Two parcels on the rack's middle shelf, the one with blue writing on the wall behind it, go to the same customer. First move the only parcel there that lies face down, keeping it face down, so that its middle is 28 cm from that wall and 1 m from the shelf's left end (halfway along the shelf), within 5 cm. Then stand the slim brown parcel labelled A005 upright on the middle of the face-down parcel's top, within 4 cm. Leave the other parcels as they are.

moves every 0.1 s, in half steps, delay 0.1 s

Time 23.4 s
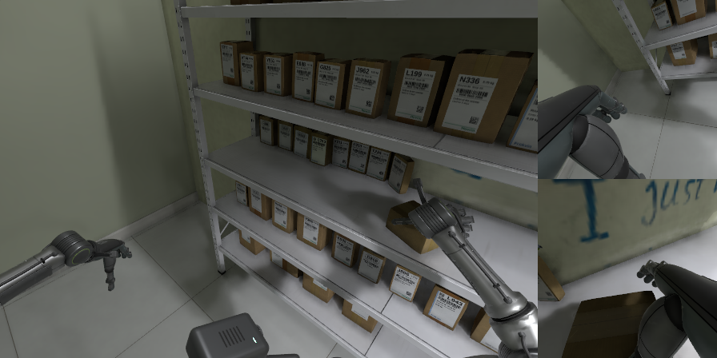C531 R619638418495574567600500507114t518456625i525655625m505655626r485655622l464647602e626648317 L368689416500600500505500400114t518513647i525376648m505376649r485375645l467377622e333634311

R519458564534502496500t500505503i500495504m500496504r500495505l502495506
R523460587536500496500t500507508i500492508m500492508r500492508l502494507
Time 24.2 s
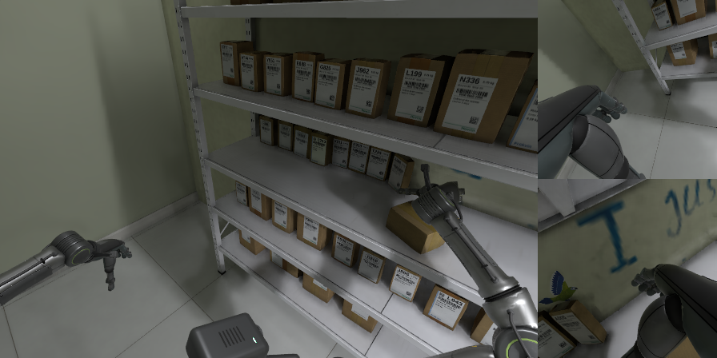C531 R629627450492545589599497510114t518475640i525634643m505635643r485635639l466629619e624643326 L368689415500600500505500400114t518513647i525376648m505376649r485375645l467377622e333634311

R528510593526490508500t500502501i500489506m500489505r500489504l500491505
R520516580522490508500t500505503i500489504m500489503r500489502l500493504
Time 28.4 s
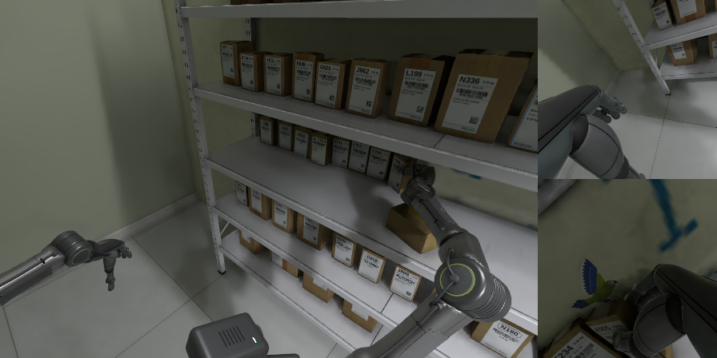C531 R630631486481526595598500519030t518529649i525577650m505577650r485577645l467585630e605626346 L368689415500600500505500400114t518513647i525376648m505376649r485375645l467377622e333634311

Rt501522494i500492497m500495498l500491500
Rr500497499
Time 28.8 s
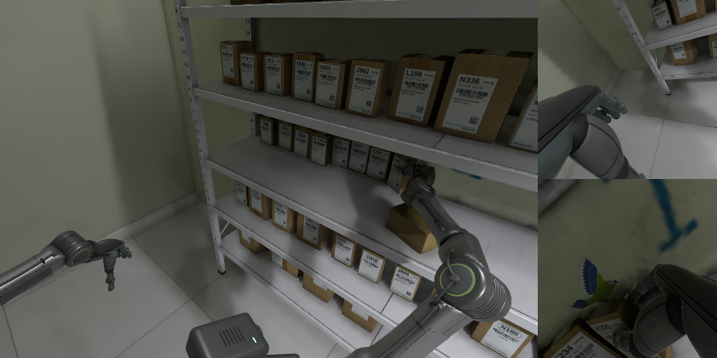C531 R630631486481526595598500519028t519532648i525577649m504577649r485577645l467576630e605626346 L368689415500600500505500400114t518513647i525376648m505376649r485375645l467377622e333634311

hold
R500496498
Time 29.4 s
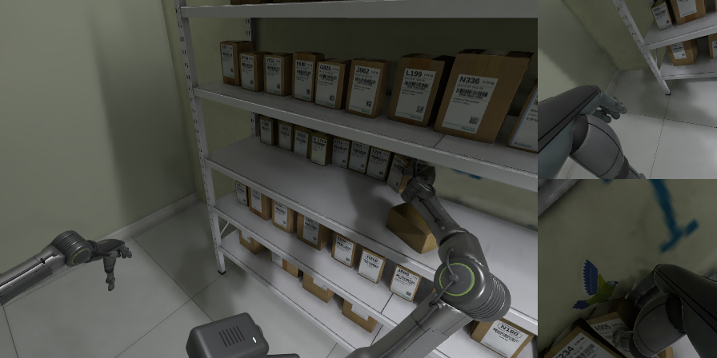C531 R630630487481526595598500519027t519532648i525577649m504577649r485576645l467575630e605626347 L368689416500600500505500400114t518513647i525376648m505376649r485375645l467377622e333634311

R499484496
hold
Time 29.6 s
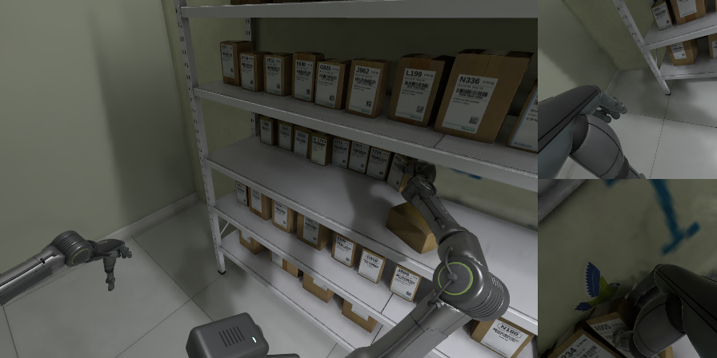C531 R630628486481526595598500519027t519532648i525577649m504577649r485576645l467576630e604625347 L368689416500600500505500400114t518513647i525376648m505376649r485375645l467377622e333634311

hold
hold
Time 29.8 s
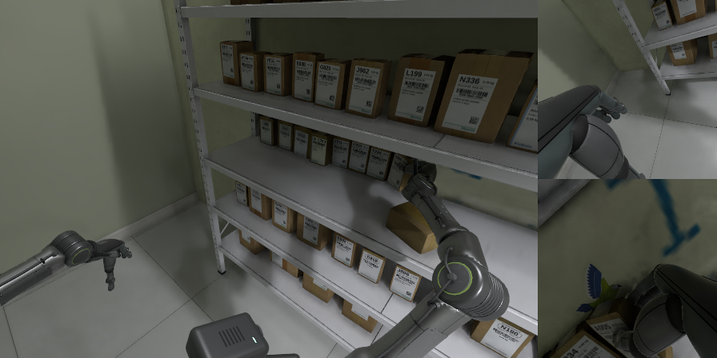C531 R630628486481526595598500519027t519532648i525577649m504577649r485576645l467576630e604625347 L368689416500600500505500400114t518513647i525376648m505376649r485375645l467377622e333634311

R488492478500496500500
R474488458502494500500t499519495r501497499
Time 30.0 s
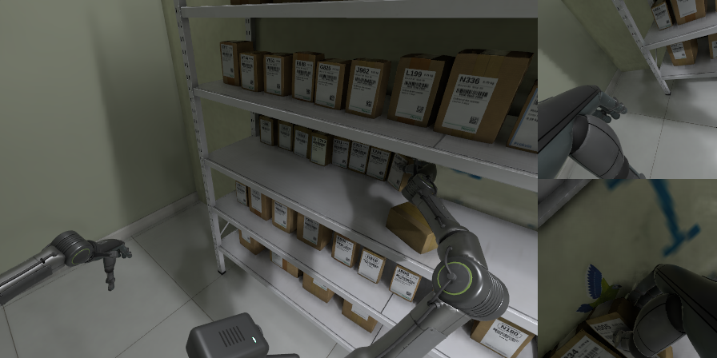C531 R630628486481526595598500519027t519532648i525577649m504577649r485576645l467576630e604625347 L368689416500600500505500400114t518513647i525376648m505376649r485375645l467377622e333634311

R457478436502490500500
R441474429502490500500
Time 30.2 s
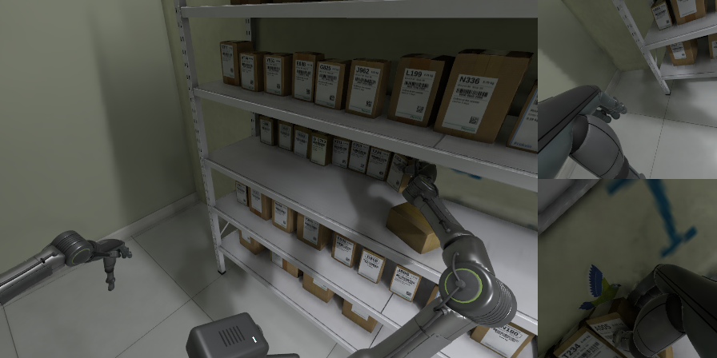C531 R626626481479525594598500522027t519531648i525577649m504577649r485576645l467576630e608627340 L368689416500600500505500400114t518513647i525376648m505376649r485375645l467377622e333634311

R429472427500490500500
R419474429500492500500
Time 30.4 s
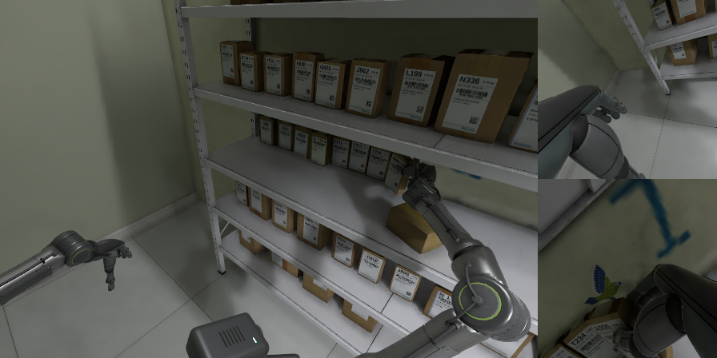C531 R620624474476525594597500525027t519531648i525577649m504577649r485576645l467576630e611629334 L368689415500600500505500400114t518513647i525376648m505376649r485375645l467377622e333634311

R415478429498492500500
R415482429500492498500
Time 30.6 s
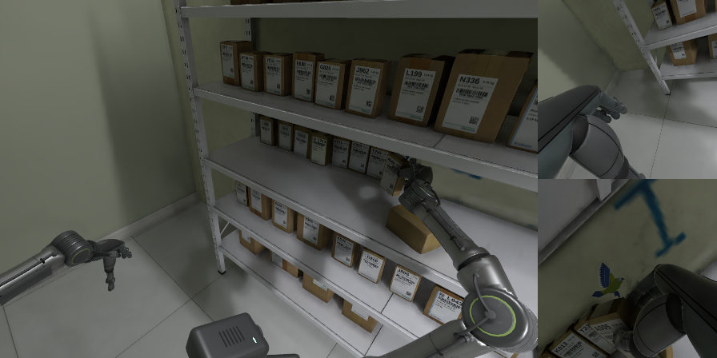C531 R615622470475525593597500526027t519531648i525577649m504577649r485576645l467576630e611630332 L368689415500600500505500400114t518513647i525376648m505376649r485375645l467377622e333634311

R415488429500492498500
R417490429500492498500
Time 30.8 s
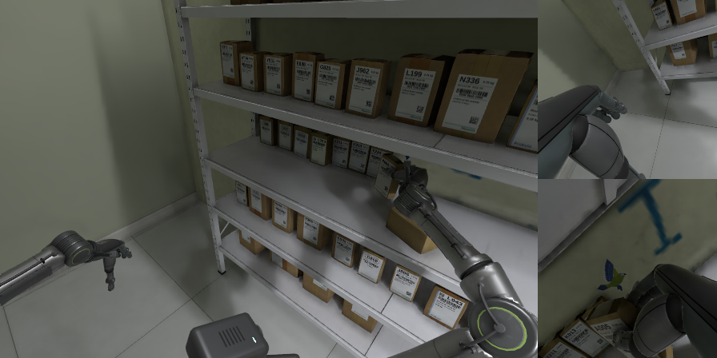C531 R607621464473525593596499528027t519531648i525577649m504577649r485576645l467576630e612630327 L368689415500600500505500400114t518513647i525376648m505376649r485375645l467377622e333634311

R422484424502492500500
R432472420
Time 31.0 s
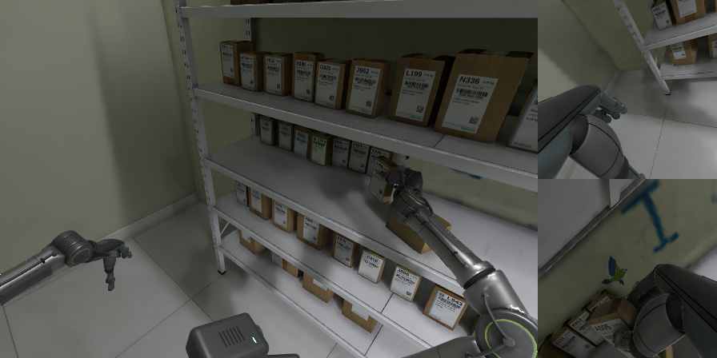C531 R600620458472526592596499530027t519531648i525577649m504577649r485576645l467576630e612631323 L368689416500600500505500400114t518513647i525376648m505376649r485375645l467377622e333634311

R456452422504496499500
R486434427506500501500
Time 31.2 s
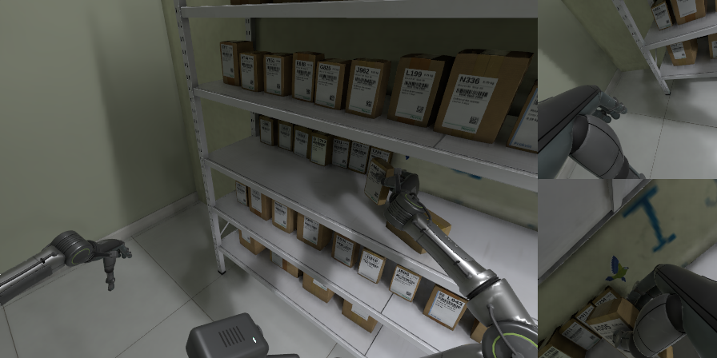C531 R594617449470524592595498531027t519531648i525577649m504577649r485576645l467576630e612632316 L368689415500600500505500400114t518513647i525376648m505376649r485375645l467377622e333634311

R518428430504508501500
R542436428502514502500
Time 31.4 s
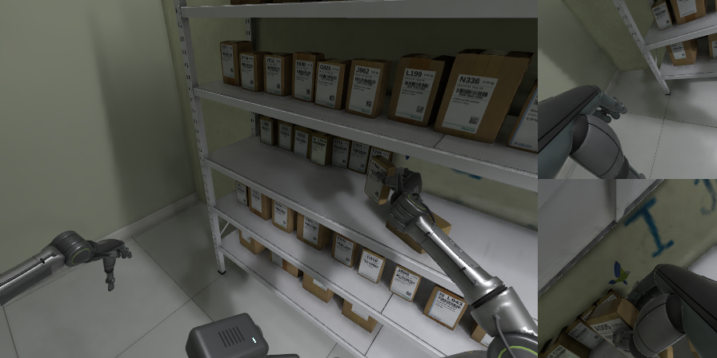C531 R593612444471523593595498530027t519531648i525577649m504577649r485576645l467576630e612632314 L368689415500600500505500400114t518513647i525376648m505376649r485375645l467377622e333634311

R556456422498524502500
R561478419494530503500
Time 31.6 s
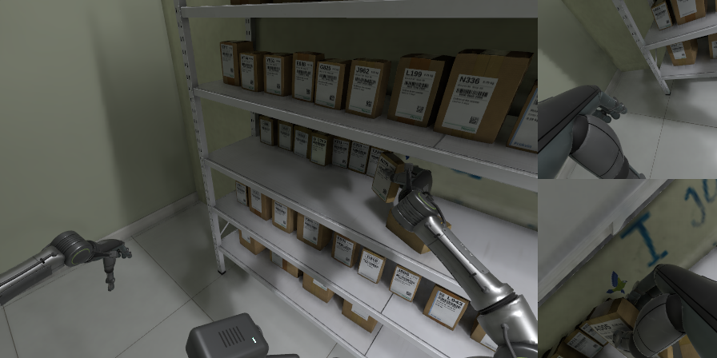C531 R599606436477523595597499524027t519531648i525577649m504577649r485576645l467576630e613635309 L368689415500600500505500400114t518513647i525376648m505376649r485375645l467377622e333634311

R559496421494534501500
R554504426494532501500
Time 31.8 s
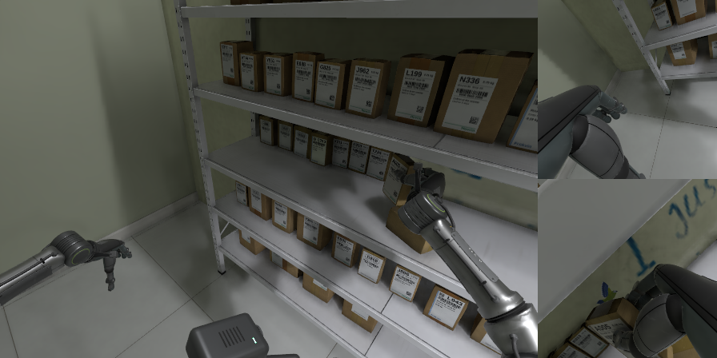C531 R604605431484524596599500516027t519531648i525577649m504577649r485576645l467576630e614636308 L368689415500600500505500400114t518513647i525376648m505376649r485375645l467377622e333634311

R546508435496530501500t498519495i500490497m501495498
R539508445498526500500
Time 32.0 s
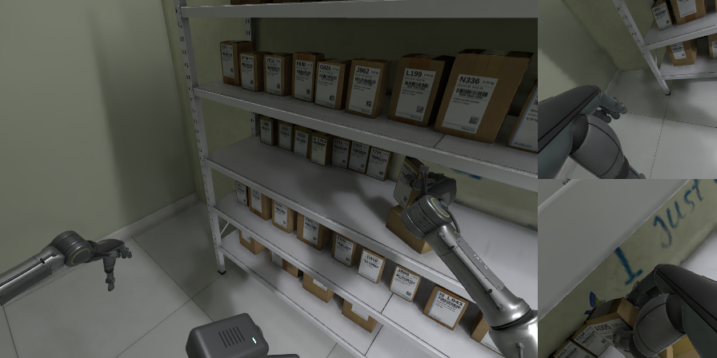C531 R610606423495525597600500505027t519531648i525577649m505577649r485576645l467576630e616639306 L368689415500600500505500400114t518513647i525376648m505376649r485375645l467377622e333634311

R529508456500522500500
R523508466500516500500
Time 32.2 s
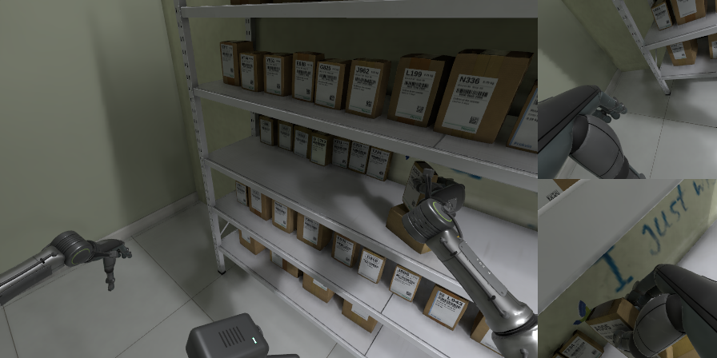C531 R612606420501526597600500499027t518531648i525577649m505577649r485576645l467576630e617640306 L368689415500600500505500400114t518513647i525376648m505376649r485375645l467377622e333634311

R513504480500510500500
R506502489
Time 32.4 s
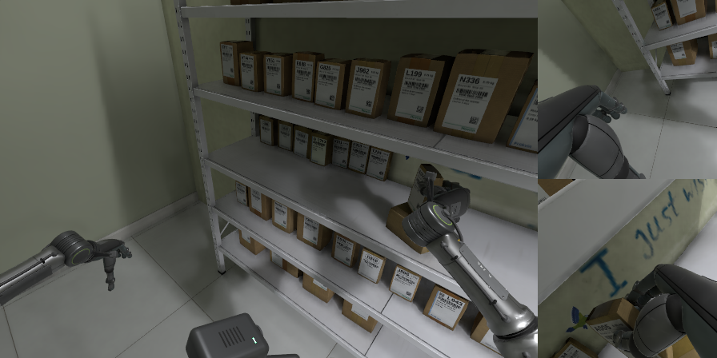C531 R615607417506526597600500494027t518531648i525577649m505577649r485576645l467576630e619642306 L368689415500600500505500400114t518513647i525376648m505376649r485375645l467377622e333634311

hold
hold
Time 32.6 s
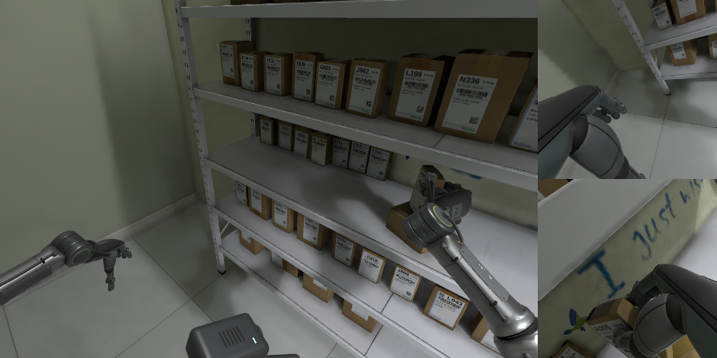C531 R615607417506526596600500494027t518531648i525577649m505577649r485576645l467576630e619642306 L368689415500600500505500400114t518513647i525376648m505376649r485375645l467377622e333634311

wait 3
R500502498
R500506498
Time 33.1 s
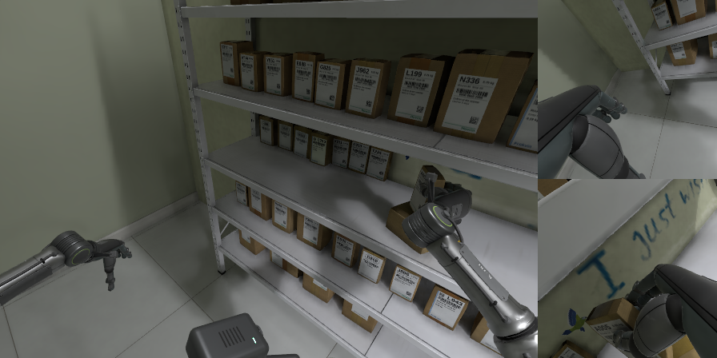C531 R615607417506526596600500494027t518531648i525577649m505577649r485576645l467576630e619643306 L368689415500600500505500400114t518513647i525376648m505376649r485375645l467377622e333634311

R500510498
R500512500
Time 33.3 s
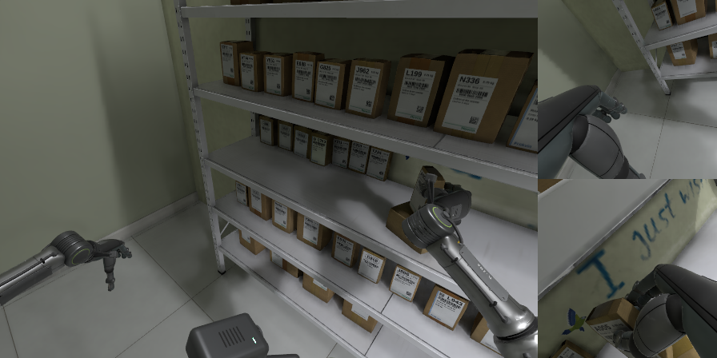C531 R615609417506526596600500493027t518531648i525577649m505577649r485576645l467576630e621644307 L368689415500600500505500400114t518513647i525376648m505376649r485375645l467377622e333634311

R500512498
R500510498
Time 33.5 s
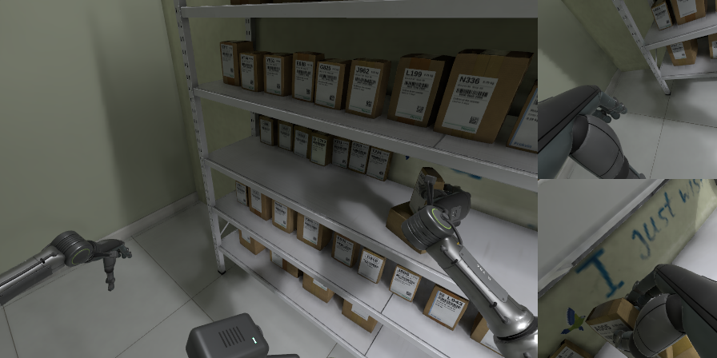C531 R615610417506526596600500494027t518531648i525577649m505577649r485576645l467576630e621644308 L368689415500600500505500400114t518513647i525376648m505376649r485375645l467377622e333634311

R500510498
R500510498
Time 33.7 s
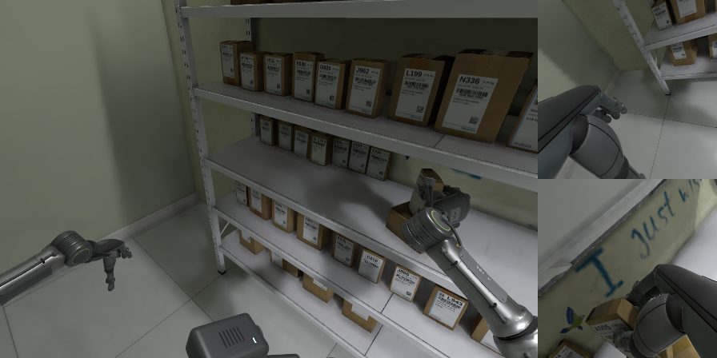C531 R615610417506526596600500494027t518531648i525577649m505577649r485576645l467576630e623646309 L368689415500600500505500400114t518513647i525376648m505376649r485375645l467377622e333634311

R500498498
hold
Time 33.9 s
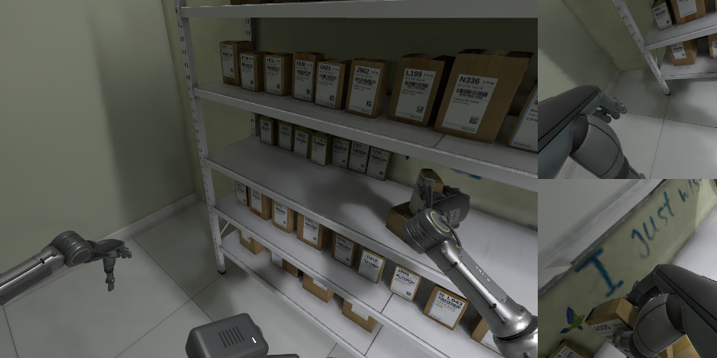C531 R615611417506525597600500494027t519531648i525576649m505577649r486576645l467576630e624647310 L368689415500600500505500400114t518513647i525376648m505376649r485375645l467377622e333634311

R500496498
hold
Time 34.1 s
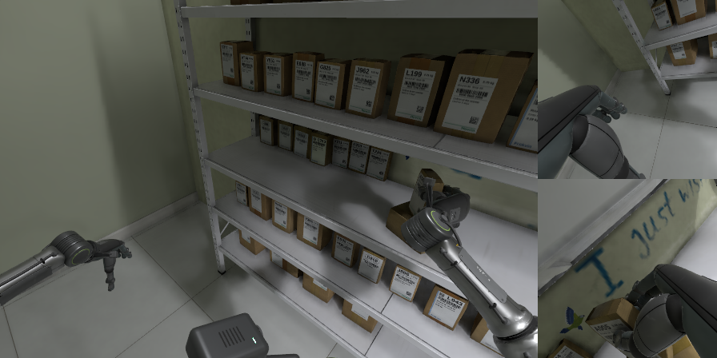C531 R615610417506526596600500494027t518531648i525577649m505577649r486576645l467576630e623646309 L368689415500600500505500400114t518513647i525376648m505376649r485375645l467377622e333634311

hold
hold
Rt499512497i500494498m500497499r500497499
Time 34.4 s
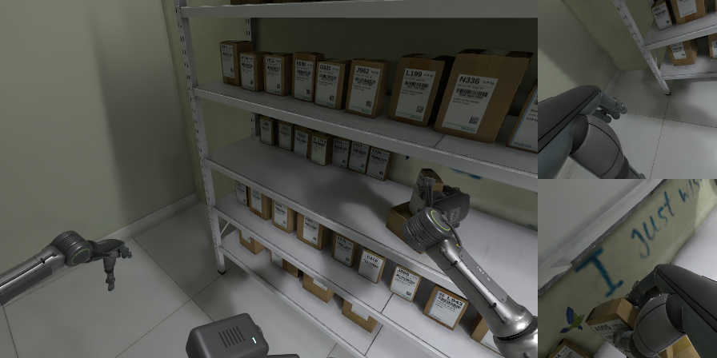C531 R615610417506526596600500494027t518531648i525577649m505577649r486576645l467576630e623646309 L368689416500600500505500400114t518513647i525376648m505376649r485375645l467377622e333634311

R499498496t500503500i500499500m500499500r500499500
Rt500499500i500501500m500501500r500501500
Rl500501500
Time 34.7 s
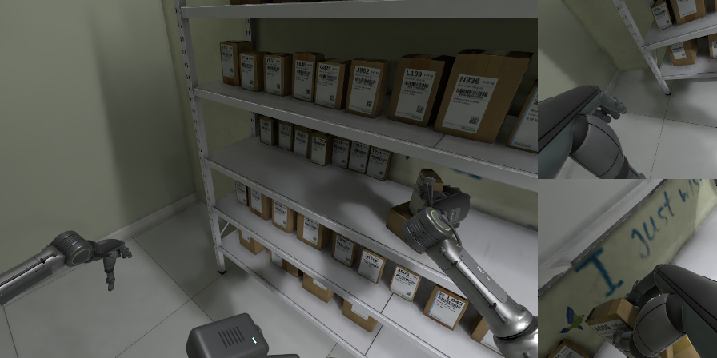C531 R615610417506526596600500494029t518530648i525577649m505577649r485576645l467576630e623646309 L368689415500600500505500400114t518513647i525376648m505376649r485375645l467377622e333634311

Ri500501500m500501500r500501500l500502500
R499498494t500500499i500501500m500501500r500502500l500502500
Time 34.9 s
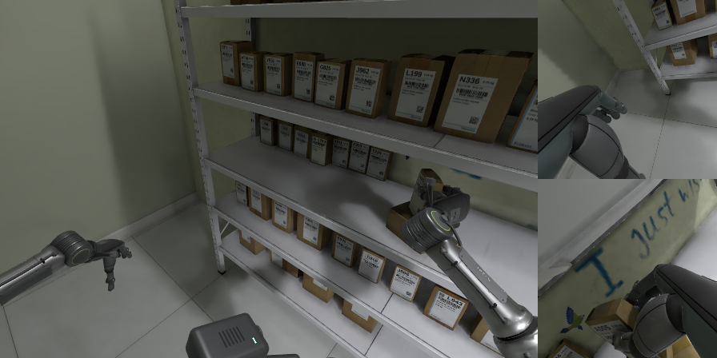C531 R615610417506526596600500494031t518529648i525578649m505578649r485577645l467576630e623646309 L368689415500600500505500400114t518513647i525376648m505376649r485375645l467377622e333634311

R499498482t500497500i500504500m500504500r500504500l500504500
R499498468t500493500i500508500m500508500r500509500l500510500
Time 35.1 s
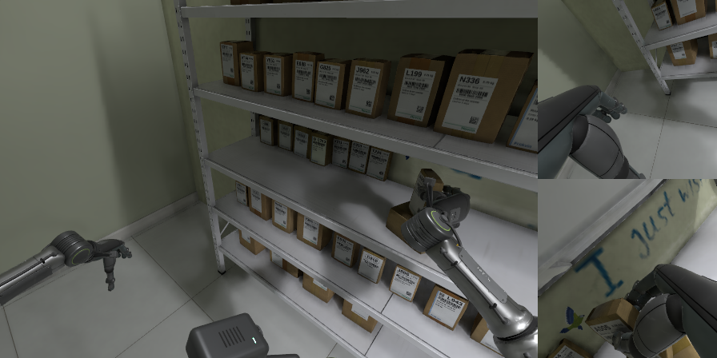C531 R615610417506526596600500494032t518529648i525579649m505578649r485578645l467578630e623646309 L368689415500600500505500400114t518513647i525376648m505376649r485375645l467377622e333634311

R497498448t500491500i500510500m500510500r500511500l500514500
R494500432t500491500i500511500m500511500r500512500l500514500
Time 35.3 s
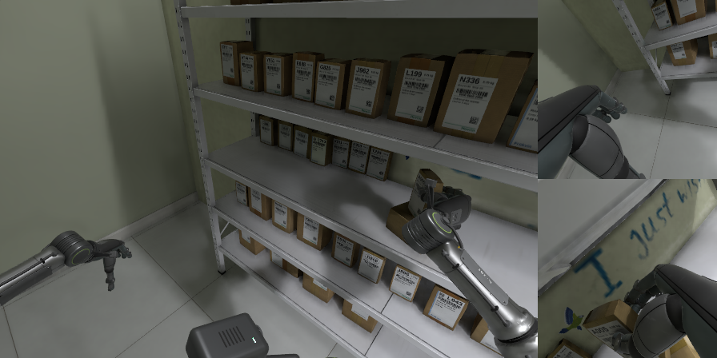C531 R615610413506526596600500493042t518524648i525584649m505584649r485584645l467585630e625649309 L368689415500600500505500400114t518513647i525376648m505376649r485375645l467377622e333634311

R495500422t500491500i500511500m500511500r500511500l500512500
R494498418t500493500i500509500m500509500r500509500l501506500
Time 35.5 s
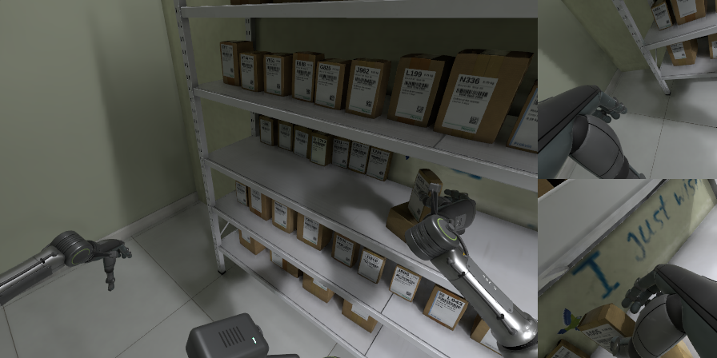C531 R614610409506526596600500493051t518520648i525589649m505589649r485590645l467592630e626651309 L368689415500600500505500400114t518513647i525376648m505376649r485375645l467377622e333634311

R495498424l500505500
R494498432l500503500
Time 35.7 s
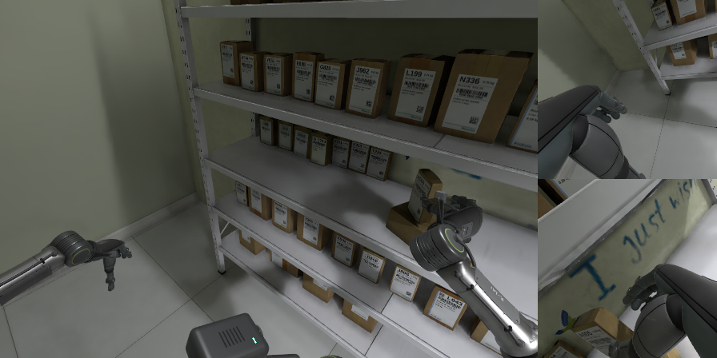C531 R614610402506525597600500493063t518515648i525596649m505596649r485597645l467598630e629655310 L368689415500600500505500400114t518513647i525376648m505376649r485375645l467377622e333634311

R496500442
R498500452
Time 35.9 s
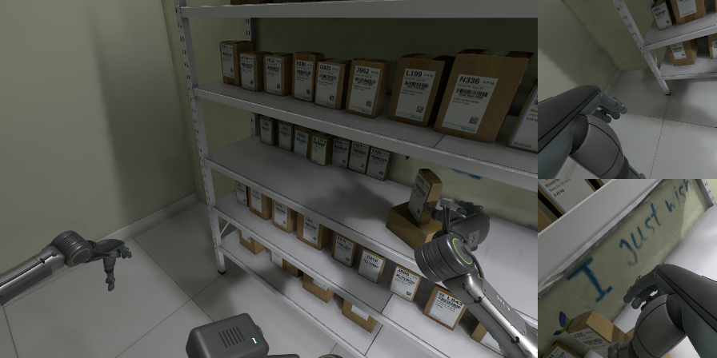C531 R614610394506525597600500494067t518513648i525598649m505598649r485599645l467601630e631658309 L368689415500600500505500400114t518513647i525376648m505376649r485375645l467377622e333634311

R499498470
R500498486
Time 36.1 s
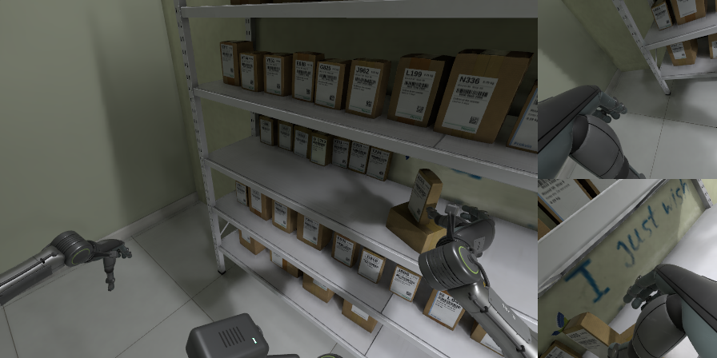C531 R613610391506525597600500493067t518513648i525598649m505598649r485599645l467601630e631659309 L368689415500600500505500400114t518513647i525376648m505376649r485375645l467377622e333634311

hold
hold
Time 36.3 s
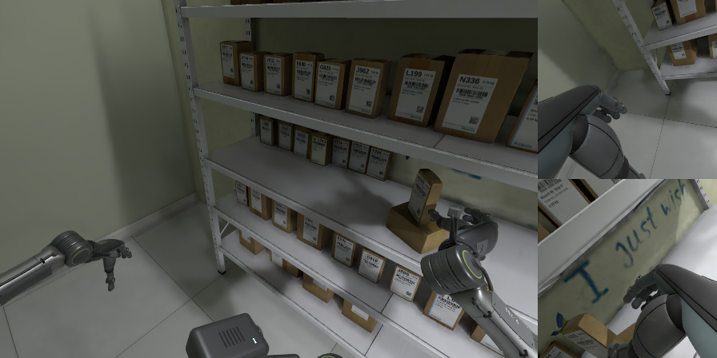C531 R613610390506526596600500494067t518513648i525598649m505598649r485599645l467601630e631659308 L368689415500600500505500400114t518513647i525376648m505376649r485375645l467377622e333634311

hold
hold
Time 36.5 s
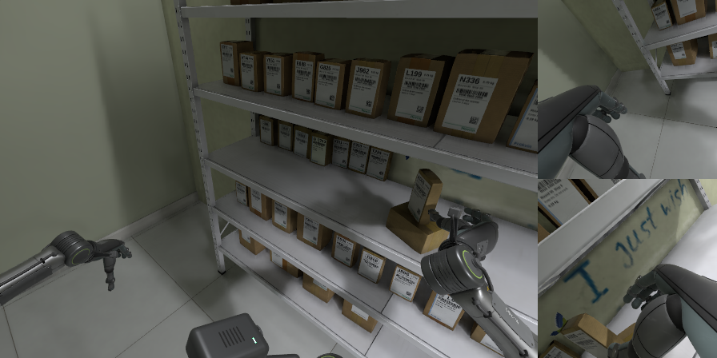C531 R613610390506526596600500494067t518513648i525598649m505598649r485599645l467601630e631659308 L368689415500600500505500400114t518513647i525376648m505376649r485375645l467377622e333634311

hold
hold
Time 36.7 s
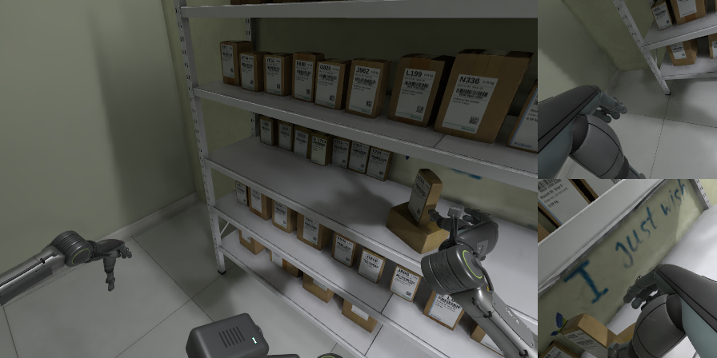C531 R613610390506526596600500494067t518513648i525598649m505598649r485599645l467601630e631659308 L368689415500600500505500400114t518513647i525376648m505376649r485375645l467377622e333634311

hold
hold
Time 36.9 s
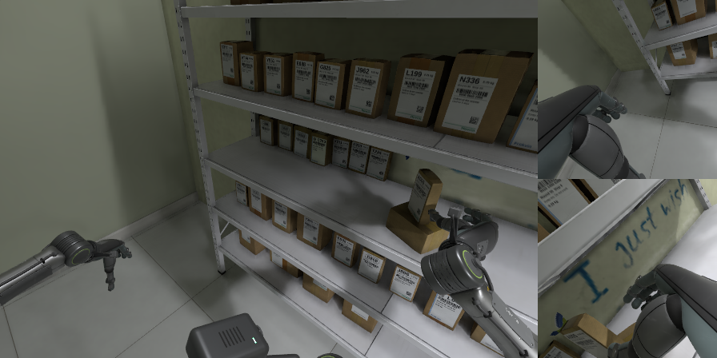C531 R613610390506526596600500494067t518513648i525598649m505598649r485599645l467601630e631659308 L368689415500600500505500400114t518513647i525376648m505376649r485375645l467377622e333634311

hold
hold
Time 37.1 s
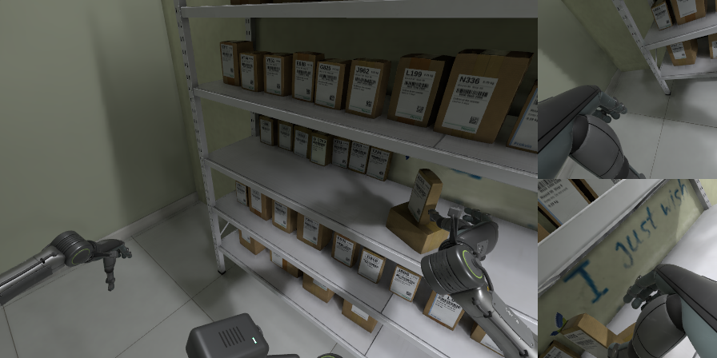C531 R613610390506526596600500494067t518513648i525598649m505598649r485599645l467601630e631659308 L368689415500600500505500400114t518513647i525376648m505376649r485375645l467377622e333634311

done
